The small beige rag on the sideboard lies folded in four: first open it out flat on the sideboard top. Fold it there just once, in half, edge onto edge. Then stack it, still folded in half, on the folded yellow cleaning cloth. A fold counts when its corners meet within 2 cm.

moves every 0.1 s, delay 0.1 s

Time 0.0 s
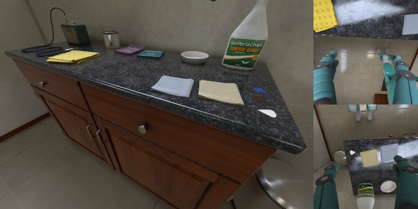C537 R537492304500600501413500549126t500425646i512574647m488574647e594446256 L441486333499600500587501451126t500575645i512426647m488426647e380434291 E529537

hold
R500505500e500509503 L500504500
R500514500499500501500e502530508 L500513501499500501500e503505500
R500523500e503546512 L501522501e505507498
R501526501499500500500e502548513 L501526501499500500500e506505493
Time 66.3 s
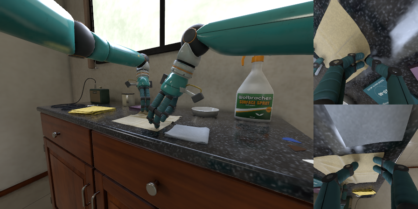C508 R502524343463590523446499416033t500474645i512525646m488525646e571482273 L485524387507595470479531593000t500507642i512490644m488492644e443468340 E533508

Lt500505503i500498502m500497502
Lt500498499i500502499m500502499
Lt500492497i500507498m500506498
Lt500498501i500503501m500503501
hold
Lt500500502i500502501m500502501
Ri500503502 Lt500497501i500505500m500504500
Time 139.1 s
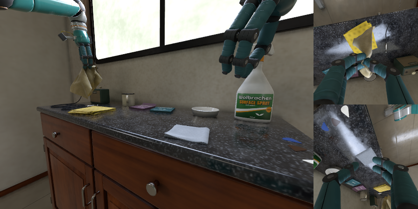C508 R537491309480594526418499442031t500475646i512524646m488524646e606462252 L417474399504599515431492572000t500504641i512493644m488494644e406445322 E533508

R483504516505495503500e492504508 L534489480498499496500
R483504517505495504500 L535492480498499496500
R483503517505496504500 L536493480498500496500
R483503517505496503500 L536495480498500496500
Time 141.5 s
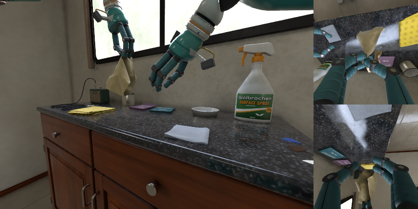C508 R504497342453575547436507424032t500475646i512524646m488524647e585475267 L470470370521598507428511569000t500504641i512493644m488494644e406444321 E533508

hold
hold
hold
hold
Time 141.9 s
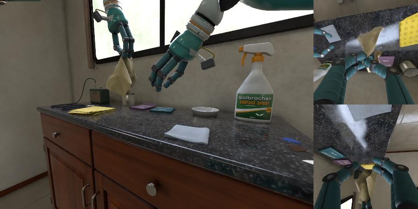C508 R505497342453575547436507424032t500475646i512524646m488524647e585475267 L470470370521598507428511569000t500504641i512493644m488494644e406444321 E533508

hold
hold
hold
hold
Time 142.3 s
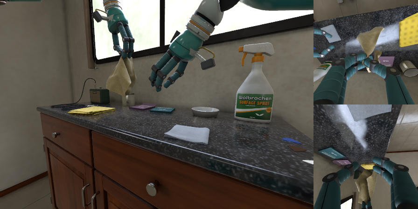C508 R505497342453575547436507424032t500475646i512524646m488524647e585475267 L470470370521598507428511569000t500504641i512493644m488494644e406444321 E533508

hold
hold
hold
hold
hold
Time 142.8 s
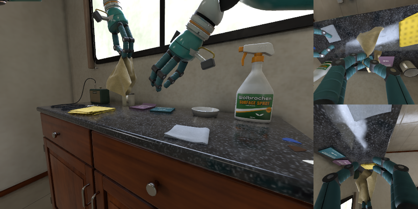C508 R505497342453575547436507424032t500475646i512524646m488524647e585475267 L470470370521598507428511569000t500504641i512493644m488494644e406444321 E533508

hold
hold
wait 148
R492499503503498505500t500502500i500499500m500499500 L500497500
R484497507506497510500t500506498i500496499m500496499 L500493500
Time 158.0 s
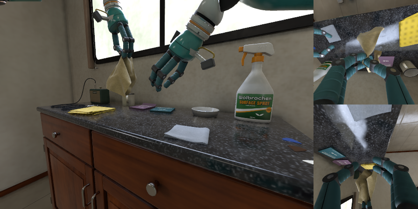C508 R504497342452574547436507424032t500475646i512524646m488524647e585475267 L470470370521598507428511569000t500504641i512493644m488494644e406444321 E533508

R481496509507497512500t500503499i500499500m500498500 L500489500
R482496508507497512500t500499500 L500487500
R481496508507496513500 L500486500
R481496509508496513500 L500486500
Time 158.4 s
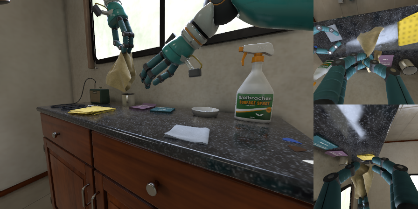C508 R496495346438559551439504421028t500478645i512522646m488522646e584483267 L470465370521598507428511569000t500504641i512493644m488494644e407443322 E533508

R481496509508497512500 L500488500
R481496508507497512500 L500490500
R481497508507497512500e489517500 L500492500
R481496508507497512500 L500494500
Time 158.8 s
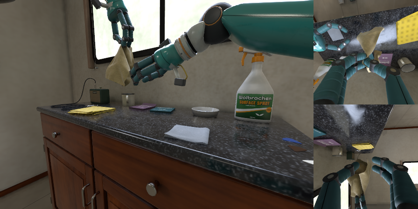C508 R487493350425541553443502418029t500476645i512523646m488522646e579492267 L469460370521598507428511569000t500504641i512493644m488494644e409441323 E533508

R481496509507497512500
R482497508507497512500 L500499500
R489499505504498507500
hold
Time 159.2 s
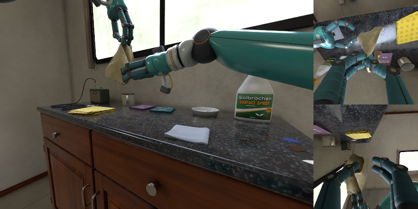C508 R479491353417522552447500415029t500476645i512523646m488522646e573499267 L470459370521598507428511569000t500504641i512493644m488494644e410441323 E533508

hold
hold
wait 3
L500501500
hold
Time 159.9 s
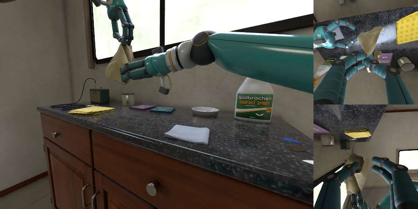C508 R479491354417522552447501415029t500476645i512523646m488522646e571500267 L470459370521598507428511569000t500504641i512493644m488494644e410441323 E533508

hold
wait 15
R493501505
R485502509
R483502510t500504499i500497499m500497499 L500500500
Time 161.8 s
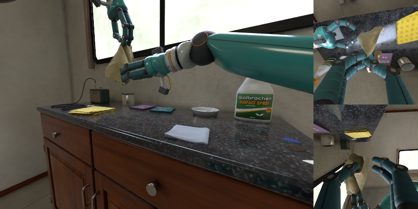C508 R478491354417522552447501415029t500476645i512523646m488522646e570500268 L470459370521598507428511569000t500504641i512493644m488494644e410441323 E533508

R486502509t500502500i500498500m500497500
R489502507t500504499i500497499m500497499
R491501505t500513495i500490497m500490497
Rt500501500i500499500m500499500
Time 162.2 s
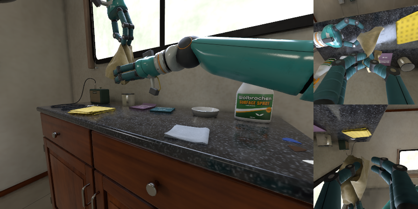C508 R471492358417522552447501415024t500479645i512521646m488520646e563499270 L470459370521598507428511569000t500504641i512493644m488494644e410441323 E533508

R499500501t500508498i500494499m500493499
Rt500496503i500502502m500501502
Rt500500501i500500501m500500501
Rt500508497i500493498m500493498
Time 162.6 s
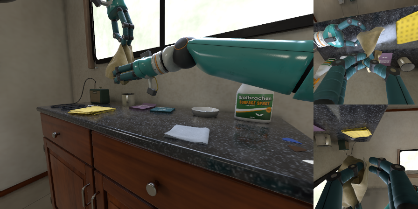C508 R470492359417522552447501415011t500486643i512515645m488514645e561498271 L470459370521598507428511569000t500504641i512493644m488494644e410441323 E533508

Rt500500501i500499500m500499500
Rt500505499i500496499m500495499
Rt500496502i500503501m500502501
Rt500505498i500496499m500495499
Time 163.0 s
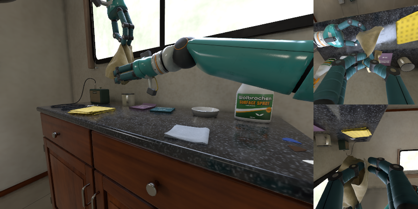C508 R470492359417522552447501415007t500488644i512513645m488511645e561498271 L470459370521598507428511569000t500504641i512493644m488494644e410441323 E533508

Rt500497502i500501502m500502502
Rt500502500i500499500m500499500
Rt500499502i500501501m500501501
Rt500504499i500497499m500496499
Rt500512495i500490497m500490496
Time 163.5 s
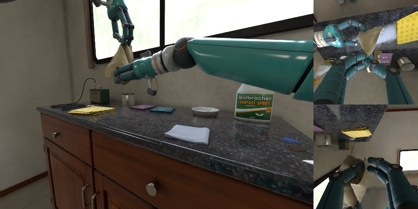C508 R470492359417522552447501415005t500489644i512512646m488510646e561498271 L470459370521598507428511569000t500504641i512493644m488494644e410441323 E533508

Rt500503501i500497501m500497501
Ri500499502m500499502
Rt500494503i500499502m500499502
Rt500495501i500496501m500496501
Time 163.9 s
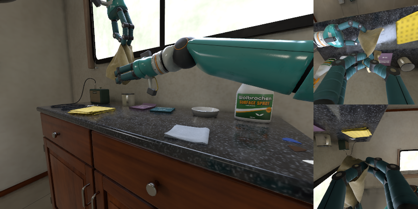C508 R470492359417522552447501415000t500493645i512509646m488507646e561498271 L470459370521598507428511569000t500504641i512493644m488494644e410441323 E533508

Ri500495500m500495500
Ri500494500m500495500
Rt500503499i500497499m500497499
Rt500515494i500490495m500490495
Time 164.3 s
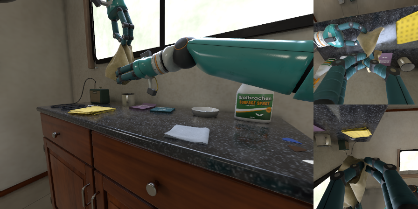C508 R470492359417522552447501415000t500488646i512504647m488502647e561498271 L470459370521598507428511569000t500504641i512493644m488494644e410441323 E533508

Rt500524487i500483490m500483490
Rt500528483i500480488m500479487
hold
Rt500526484
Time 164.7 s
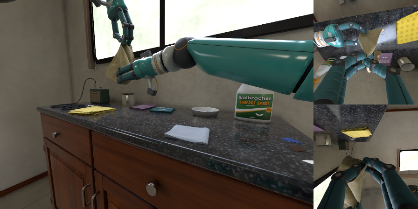C508 R470492359417522552447501415000t500492645i512502646m488501646e561498271 L470459370521598507428511569000t500504641i512493644m488494644e410441323 E533508

hold
hold
hold
hold
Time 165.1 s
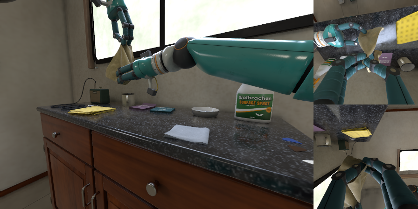C508 R470492359417522552447500415000t500493644i512501645m488501646e561498271 L470459370521598507428511569000t500504641i512493644m488494644e410441323 E533508

hold
hold
hold
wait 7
R510493495497501495500 L500506500500502499500
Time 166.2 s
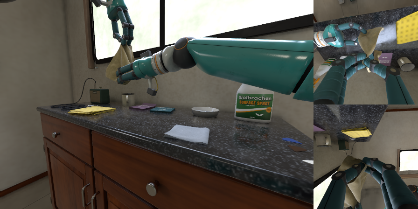C508 R470492359417522552447500415000t500493644i512501645m488501646e561498271 L470459370521598507428511569000t500504641i512493644m488494644e410441323 E533508

R520486490494501489500 L500513500499505499500
R523481489493501486500 L499515500499506499500
R521479490492501486500 L499515500499506498500
R519478491492501486500 L499515501499505498500
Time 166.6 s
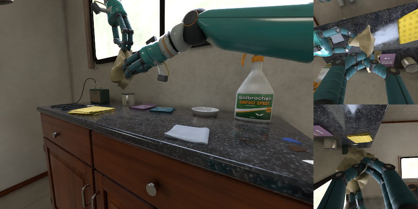C508 R478486355423539551445502416000t500493644i512501645m488501646e569489272 L469464369523597504433513573000t500504641i512493644m488494644e408443323 E533508

R518477492492501486500 L498516501499505498500
R517475493492501486500 L499515500499506498500
R515474494492501486500e496455501 L499515500500506498500
R514473495492501486500 L499515500500505498500t500488494i500512495m500510495
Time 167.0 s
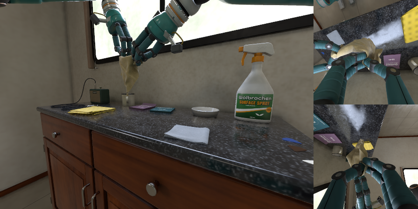C508 R486476351434560546444503417000t500493644i512501645m488501646e571472273 L469471370526597501440516579000t500504641i512493644m488494644e406445322 E533508

R513474496493502487500t500524485 L499514500499505498500t500502501i500500499m500499500
R508482496494501490500 L500509500499506499500t500512504i500492502m500491502
R505492497496501493500 L500503501500506498500t500514504i500492502m500491502
R504497499496500494500 L499500501500508497500t500517503i500487502m500486502
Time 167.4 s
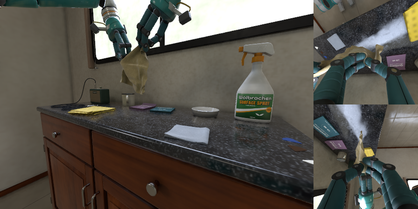C508 R491467349446574541444505418000t500493644i512501645m488501646e566455273 L469476370528596497448518583004t500510644i512489645m488489645e404446321 E533508

R505497499495500493500 L497500501501511496500t500507501i500494501m500494501
R506495497495500491500 L494502503501513495500t500508500i500491500m500491500
R508493496495500490500 L491505504501515494500m500495500
R510492495494500491500 L489507505501517493500i500496500
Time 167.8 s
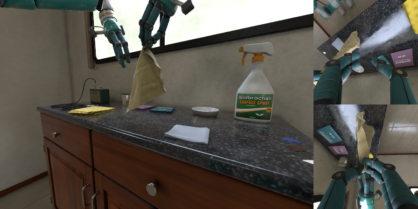C508 R494465348456582535444505417000t500493644i512500645m488501646e561449273 L467476370534594493464520591027t500523645i512478647m488478646e403447321 E533508

R511491495494501492500 L489509505502516493500
R510493496496501493500 L493508503502513495500
R507495496497500495500 L496506501502510496500
R506495497498500496500 L497506500501509496500
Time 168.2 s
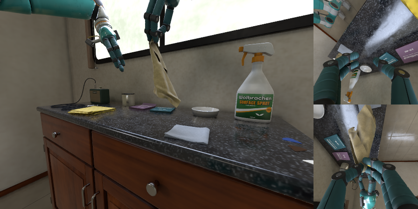C508 R498462346465589529444505417000t500494644i512500645m488501646e555443272 L464480372540591487487520597032t500526645i512476647m488476646e401448320 E533508

R506495498498500496500 L497506500501509496500
R506496498498500496500 L497507500501508496500
R505497497498500496500 L498507499502508495500
R505497498498500497500 L500506499502509495500
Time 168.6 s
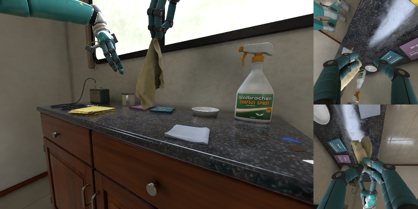C508 R501460345470592526444506417000t500494644i512500645m488501646e552440271 L463483372544588483501519598032t500526645i512476647m488476646e401449319 E533508

R504496498498500497500 L500506498502509496500
R504497498498500497500 L500507498502508496500
R504498498 L500507498502508495500
R503497499499501498500 L501506498502508495500
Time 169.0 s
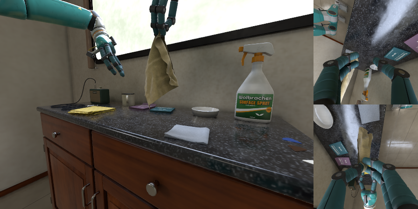C508 R503459343474594523445506417000t500494644i512500645m488501646e549438270 L463485371547586479515515598032t500526645i512476647m488476646e400449319 E533508

R503497499499501498500 L501506498502508495500
R502498499 L500506498502508495500
R502500500499500499500 L500505498502508495500
R502500500 L502504498502508495500
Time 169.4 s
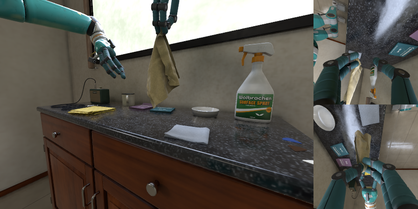C508 R504458343476594523444506417000t500494644i512500645m488501646e547437270 L463488370551582476528511595032t500526645i512476647m488476646e399450319 E533508

R500499499 L501505498502508494500
L501505498503510493500
L501505498504512492500
L501504499503508494500
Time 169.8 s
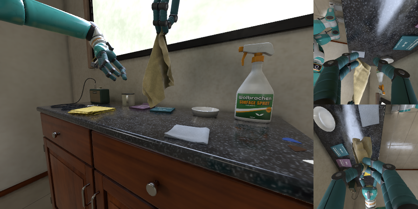C508 R504458343477595522444505417000t500494644i512500645m488501646e547436270 L464490369555578471543503590032t500526645i512476647m488476646e399451319 E533508

hold
hold
hold
hold
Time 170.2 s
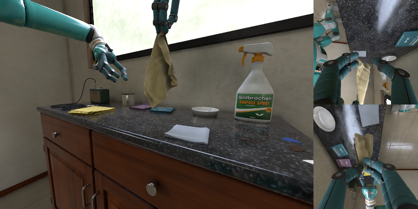C508 R504458343477595522444505417000t500494644i512500645m488501646e547436270 L464491368557577470547500588032t500526645i512476647m488476646e399451319 E533508

hold
hold
hold
hold
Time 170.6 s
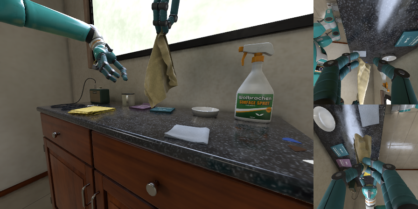C508 R504458343477595522444505417000t500494644i512500645m488501646e547436270 L464491368557577470547500588032t500526645i512476647m488476646e399451319 E533508

hold
hold
hold
hold
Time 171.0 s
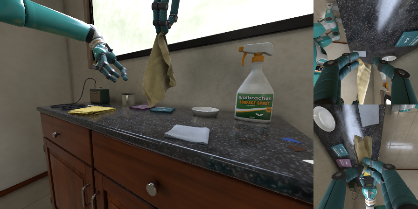C508 R504458343477595522444505417000t500494644i512501645m488501646e546436270 L464490368557577470547500588032t500526645i512476647m488476646e399451319 E533508

hold
hold
hold
hold
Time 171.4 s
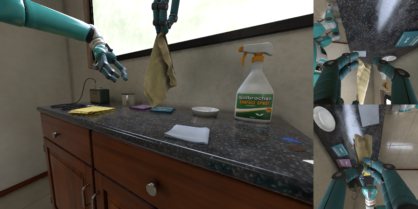C508 R504458343477595522444505417000t500494644i512501645m488501646e546436270 L464490368557577470547500588032t500526645i512476647m488476646e399451319 E533508

hold
hold
hold
hold
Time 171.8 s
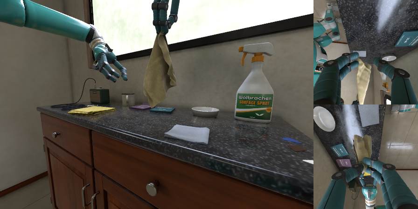C508 R504458343477595522444505417000t500494644i512501645m488501646e546436270 L464490368557577470547500588032t500526645i512476647m488476646e399451319 E533508

hold
hold
hold
hold
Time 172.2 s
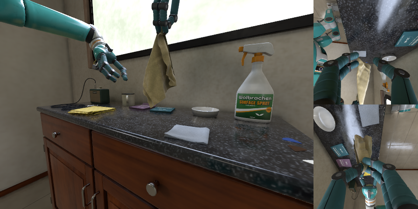C508 R504458343477595522444505417000t500494644i512501645m488501646e546436270 L464491368557577470547500588032t500526645i512476647m488476646e399451319 E533508

hold
hold
hold
hold
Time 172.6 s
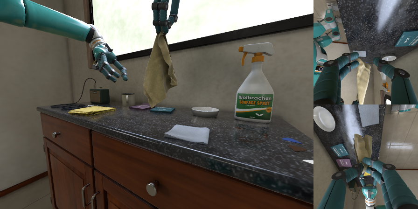C508 R504458343477595522444505417000t500494644i512501645m488501646e546436270 L464491368557577470547500588032t500526645i512476647m488476646e399451319 E533508

hold
hold
hold
hold
hold
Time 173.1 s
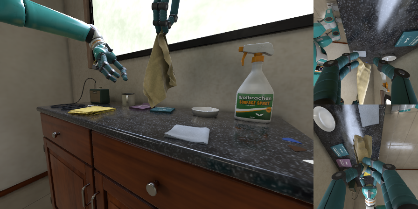C508 R504458343477595522444505417000t500494644i512501645m488501646e546436270 L464491368557577470547500588032t500526645i512476647m488476646e399451319 E533508

hold
hold
hold
hold
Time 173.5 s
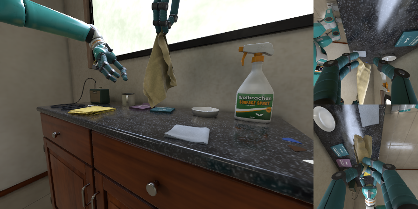C508 R504458343477595522444505417000t500494644i512501645m488501646e546436270 L464491368557577470547500588032t500526645i512476647m488476646e399451319 E533508

hold
hold
hold
hold
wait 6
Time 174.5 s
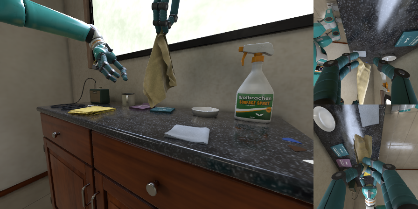C508 R504458343477595522444505417000t500494644i512501645m488501646e546436270 L464491368557577470547500588032t500526645i512476647m488476646e399451319 E533508

hold
hold
hold
hold
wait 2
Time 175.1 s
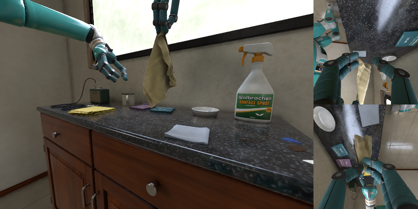C508 R504458343477595522444505417000t500494644i512501645m488501646e546436270 L464491368557577470547500588032t500526645i512476647m488476646e399451319 E533508

hold
hold
hold
hold
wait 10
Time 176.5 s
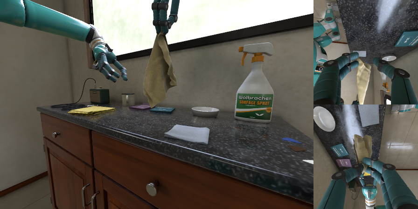C508 R504458343477595522444505417000t500494644i512501645m488501646e546436270 L464491368557577470547500588032t500526645i512476647m488476646e399451319 E533508

hold
hold
hold
hold
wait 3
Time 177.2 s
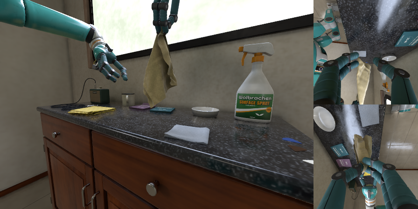C508 R504458343477595522444505417000t500494644i512501645m488501646e546436270 L464490368557577470547500588032t500526645i512476647m488476646e399451319 E533508

hold
hold
hold
hold
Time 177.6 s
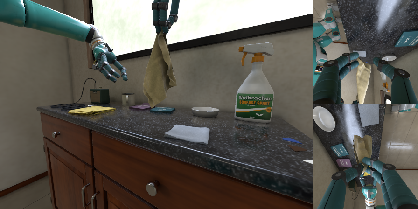C508 R504458343477595522444505417000t500494644i512501645m488501646e546436270 L464491368557577470547500588032t500526645i512476647m488476646e399451319 E533508

hold
hold
hold
hold
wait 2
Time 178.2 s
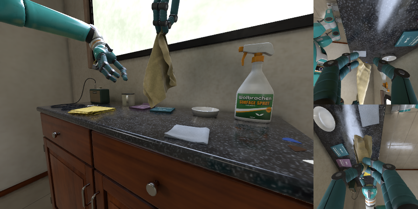C508 R504458343477595522444505417000t500494644i512501645m488501646e546436270 L464491368557577470547500588032t500526645i512476647m488476646e399451319 E533508

hold
hold
hold
hold
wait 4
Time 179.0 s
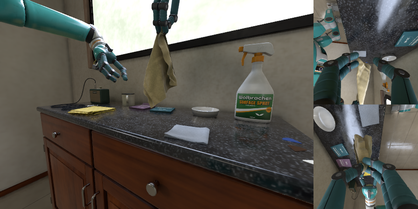C508 R504458343477595522444505417000t500494644i512501645m488501646e546436270 L464491368557577470547500588032t500526645i512476647m488476646e399451319 E533508

hold
hold
hold
hold
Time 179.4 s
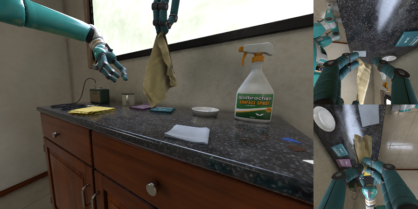C508 R504458343477595522444505417000t500494644i512501645m488501646e546436270 L464491368557577470547500588032t500526645i512476647m488476646e399451319 E533508

hold
hold
hold
R501500500500499499500 L501500500500501500500i500501500m500501500
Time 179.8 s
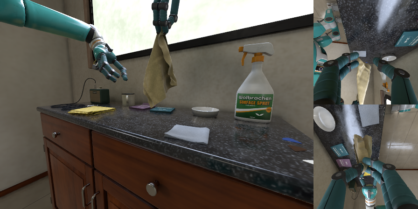C508 R504458343477595522444505417000t500494644i512501645m488501646e546436270 L464491368557577470547500588032t500526645i512476647m488476646e399451319 E533508

R501500500501495498500 L506499499499504499500t500498500i500502500
R500500500503490498500 L511499499498507498500t500495499i500505499m500504499
R500500500503489498500 L511499499498507498500t500499500i500502500m500501500
R500500500503490498500 L508499499498506498500i500499500m500499500
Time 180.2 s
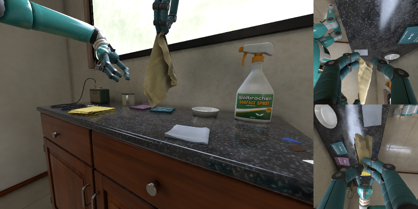C508 R504458343477595522453509412000t500494644i512501645m488501646e547436270 L467490368556575464553501585027t500523645i512479646m488478646e401452321 E533508

R499500500502490498500 L506499499498505498500
R500500500502490498500 L506500499499505498500
R500500500503490498500 L506500499499505499500
R500500500503490498500 L507499499498504499500
